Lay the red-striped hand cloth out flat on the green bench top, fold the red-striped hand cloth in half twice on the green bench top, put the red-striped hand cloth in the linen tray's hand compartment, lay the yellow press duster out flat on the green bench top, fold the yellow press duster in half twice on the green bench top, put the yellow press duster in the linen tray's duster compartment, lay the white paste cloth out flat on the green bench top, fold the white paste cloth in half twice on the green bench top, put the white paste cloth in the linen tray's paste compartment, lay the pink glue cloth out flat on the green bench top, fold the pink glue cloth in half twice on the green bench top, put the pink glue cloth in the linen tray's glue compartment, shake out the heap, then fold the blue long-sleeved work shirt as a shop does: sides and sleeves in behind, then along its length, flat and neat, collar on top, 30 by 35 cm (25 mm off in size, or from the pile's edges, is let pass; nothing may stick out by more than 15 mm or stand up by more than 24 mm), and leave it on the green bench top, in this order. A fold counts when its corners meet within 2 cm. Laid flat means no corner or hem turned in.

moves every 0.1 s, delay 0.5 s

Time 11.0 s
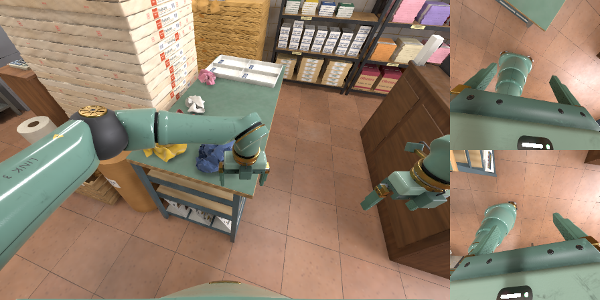C548 R611616304501600500600499499110e643538242 L516627327503600501600497499110e450556308 E500548

B496469529
B496467530
B496465531
B496463533
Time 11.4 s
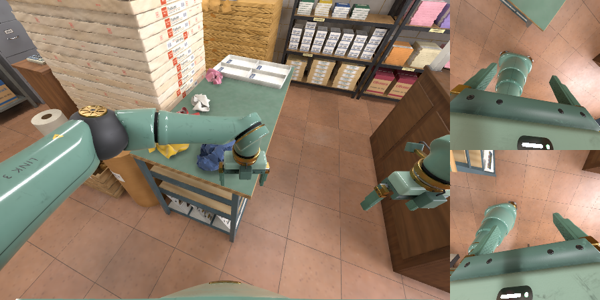C548 R611616304501600500600499499110e643538242 L516627327503600501600497499110e450556308 E500548

B496462535
B496461536
B496459537
B496458538
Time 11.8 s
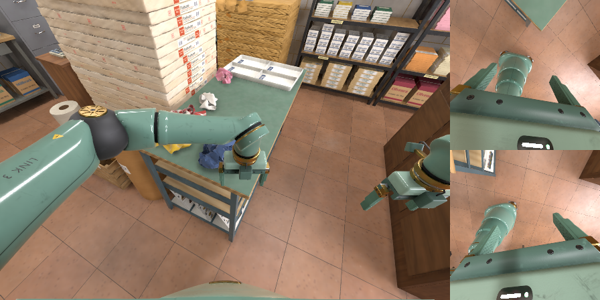C548 R611616304501600500600499499110e641538241 L516627327503600501600497499110e449556309 E500548

B495457539
B495456540
B495455541
B495455542
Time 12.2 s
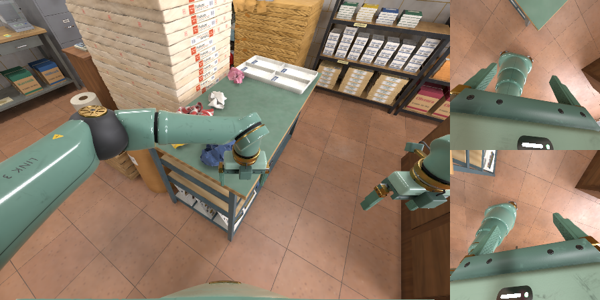C548 R611616304501600500600499499110e643538242 L516627327503600501600497499110e450556308 E500548

B496454542
B496453543
B495452544
B495452544
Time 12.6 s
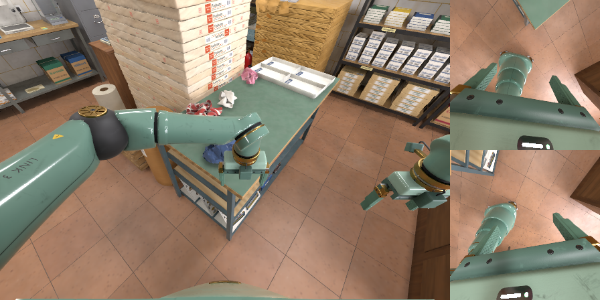C548 R611616304501600500600499499110e643538242 L516627327503600501600497499110e450556308 E500548

B495452543
B495452544
B495452544
B495452543
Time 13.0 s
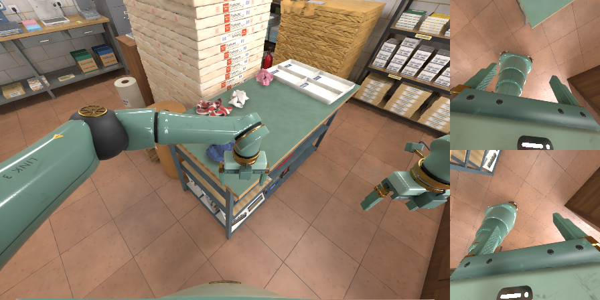C548 R611616303501600500600499499110e640538240 L516627327503600501600497499110e449556309 E500548

B495453543
B495453543
B495453542
B495454542
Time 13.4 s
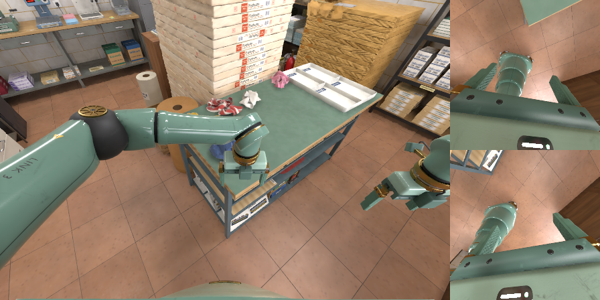C548 R611616304501600500600499499110e640538240 L516627327503600501600497499110e448556310 E500548

B496455541
B496456540
B495457539
B495459538
